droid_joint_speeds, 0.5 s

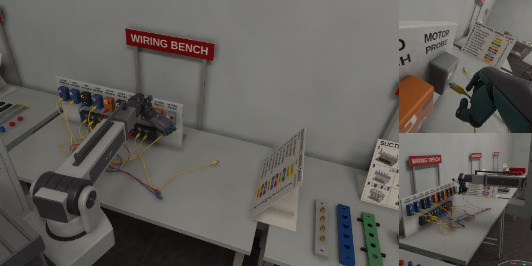R joints -22 91 92 -39 -80 103, 683 130 154, 28 9 -96, 30 -95 0, 5, tips 17 31 104, 18 66 105, 6 36 87, -8 31 78, -18 32 70. Torso joints 680. Base. Camera -261 -678 1047, 68 44 -58, 58 -81 6

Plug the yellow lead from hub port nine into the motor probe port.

[0.00, 0.00, 0.000, 0.00, 0.00, 0.00, 1.00, 0.000, 0.006, 0.000, 0.001, -0.012, -0.002, 0.000, 0.000, 0.000, 0.000, 0.000, 0.000, 0.000, 0.000, 0.000, 0.000, 0.000, 0.000, 0.000]
